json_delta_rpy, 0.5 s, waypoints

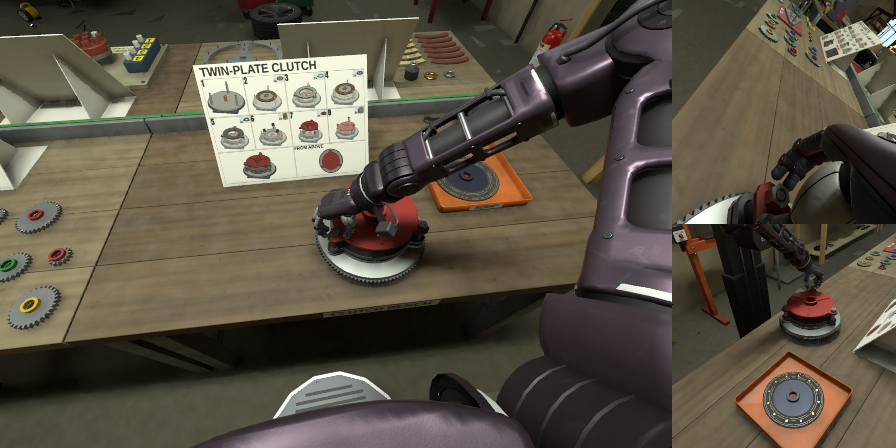R 414 -64 975, -1 0 -100, 38 92 0, 28, tips 13 19 105, 20 60 105, 5 59 105, -8 34 55, -18 33 50. Base. Head -10 55. Camera 122 -14 1428, 56 -10 -82, -17 -98 0

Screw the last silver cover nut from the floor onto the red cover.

{"arm": {"position": {"x": 0.9, "y": -1.1, "z": 1.1}, "rotation": {"roll": 0.4, "pitch": -0.1, "yaw": 31.9}, "thumb": {"thumb_x": 0.1, "thumb_y": 0.0, "thumb_z": 0.0}, "index": {"index_x": -0.4, "index_y": 0.5, "index_z": 0.0}, "middle": {"middle_x": 0.0, "middle_y": -0.1, "middle_z": 0.0}, "ring": {"ring_x": 0.0, "ring_y": 0.0, "ring_z": 0.1}, "little": {"little_x": 0.1, "little_y": 0.0, "little_z": 0.1}}}
